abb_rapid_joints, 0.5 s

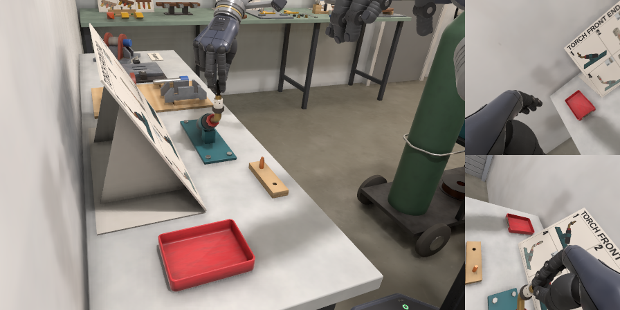R joints 60 84 -86 64 115 -63 -53, 587 -333 175, 6 7 -100, 65 75 9, 0, tips 15 40 124, 24 49 125, 6 55 125, -10 43 56, -22 42 51. L joints -44 75 23 89 -45 -115 -6, 520 31 359, 0 0 -100, -100 0 0, 96, tips 15 12 123, 21 -106 124, 4 -106 125, -13 -107 122, -28 -104 102. Torso joints 654. Base. Camera 812 355 421, -31 -81 -50, -94 33 5
T_ROB_R: MoveAbsJ [60.1,84.2,-85.5,64.1,115.1,-63.1,-53.1], vmax, fine, tool0;
T_ROB_R: g_MoveTo 0.0;
T_ROB_R: Set_thumb [14.9,39.8,123.9];
T_ROB_R: Set_index [23.9,49.3,124.9];
T_ROB_R: Set_middle [6.2,54.8,125.4];
T_ROB_R: Set_ring [-10.2,42.6,56.1];
T_ROB_R: Set_little [-21.9,41.9,50.9];
T_ROB_L: MoveAbsJ [-44.0,74.5,22.6,88.8,-44.9,-115.5,-5.9], vmax, fine, tool0;
T_ROB_L: g_MoveTo 96.0;
T_ROB_L: Set_thumb [15.0,12.0,123.1];
T_ROB_L: Set_index [21.1,-105.7,124.2];
T_ROB_L: Set_middle [4.0,-106.2,125.3];
T_ROB_L: Set_ring [-12.5,-106.9,121.5];
T_ROB_L: Set_little [-28.1,-104.4,102.2];
Set_torso [654.2];
Set_base [0.0,0.0,0.0];

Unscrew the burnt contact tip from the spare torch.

T_ROB_R: MoveAbsJ [50.3,83.7,-80.5,45.8,119.6,-82.0,-77.4], vmax, fine, tool0;
T_ROB_R: Set_thumb [15.7,48.6,120.8];
T_ROB_R: Set_index [22.2,45.2,123.4];
T_ROB_R: Set_middle [5.7,49.7,123.1];
T_ROB_R: Set_ring [-10.6,42.1,55.9];
T_ROB_R: Set_little [-21.4,41.9,50.7];
T_ROB_L: MoveAbsJ [-44.0,74.6,22.6,88.9,-44.9,-115.6,-5.9], vmax, fine, tool0;
